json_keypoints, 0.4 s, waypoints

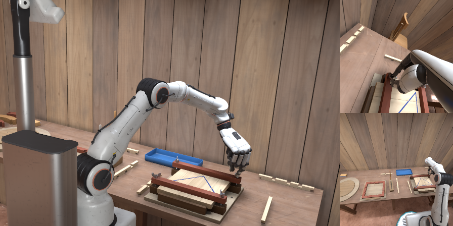R 663 -344 128, 2 6 -100, -31 -95 -6, 3, tips 23 50 176, 24 85 178, 9 63 92, -14 60 82, -31 58 74. Base. Camera -825 -661 790, 88 39 -27, 42 -91 6
{"arm": {"points": [660.2, -351.2, 247.7, 666.6, -333.1, 128.7, 659.5, -354.9, 127.2], "thumb": [22.9, 49.9, 176.0], "index": [24.1, 85.3, 178.5], "middle": [8.9, 63.1, 91.9], "ring": [-14.2, 60.0, 81.8], "little": [-30.8, 58.1, 74.3]}, "base": [0.0, 0.0, 0.000]}

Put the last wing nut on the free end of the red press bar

{"arm": {"points": [661.4, -352.7, 244.6, 672.5, -317.8, 127.4, 656.6, -367.1, 122.7], "thumb": [21.9, 33.1, 176.5], "index": [20.1, 105.7, 176.8], "middle": [9.0, 63.1, 102.0], "ring": [-14.2, 58.5, 90.8], "little": [-30.4, 56.5, 81.5]}, "base": [-0.1, -0.1, 0.000]}
